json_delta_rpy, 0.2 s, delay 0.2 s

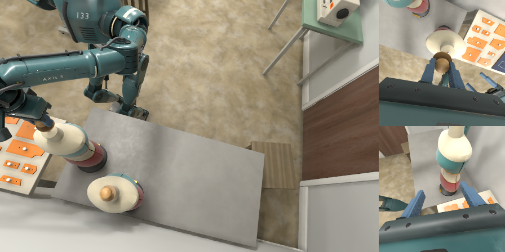R 483 35 1136, 1 81 -59, 98 11 16, 80. L 523 254 1265, 0 0 -100, 36 -93 0, 28. Base. Camera 548 641 1835, -37 -4 -93, -46 87 15

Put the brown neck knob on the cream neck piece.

{"right": {"position": {"x": 13.5, "y": 45.2, "z": 11.2}, "rotation": {"roll": 7.4, "pitch": 3.1, "yaw": -2.7}}, "left": {"position": {"x": 1.5, "y": -2.6, "z": -19.4}, "grip": 0.15}}
